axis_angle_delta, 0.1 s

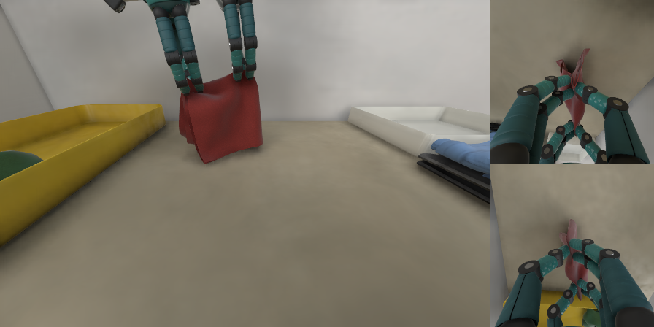R 539 5 154, 4 -13 -99, -98 -18 -1, 0, tips 0 -11 146, 12 4 146, -12 7 146. L 513 93 135, 4 -14 -99, 98 21 1, 1, tips 0 12 144, 12 -10 145, -12 -3 146. Base. Head 0 29. Camera 187 0 158, 88 0 -48, 0 -100 0

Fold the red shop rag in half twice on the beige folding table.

right position: 0.8 0.2 -0.3; rotation: 0.16 -0.98 0.10 0.1; thumb: 0.0 1.3 -0.6; index: 0.0 -0.9 -0.4; middle: 0.0 -0.8 -0.3
left position: 0.9 0.1 -0.3; rotation: 0.54 -0.83 0.13 0.1; gripper: 0.0; thumb: 0.0 -2.0 -1.1; index: 0.0 1.2 -0.5; middle: 0.0 1.7 -0.8
head: 0.0 0.1
